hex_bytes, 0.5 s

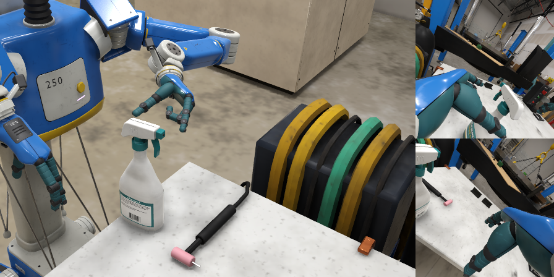R -275 619 721, 0 100 0, 80 0 -60, 96, tips 15 -12 123, 21 106 124, 4 106 125. L -72 615 950, -45 26 -85, -88 0 47, 72, tips 15 12 123, 16 -105 124, 6 -44 74. Camera 849, 3 57 82, 100 -5 0

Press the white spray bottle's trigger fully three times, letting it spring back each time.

8008008008008008000008008008008008008008008008007697A596C7C68208023FE800800800800800800800800800
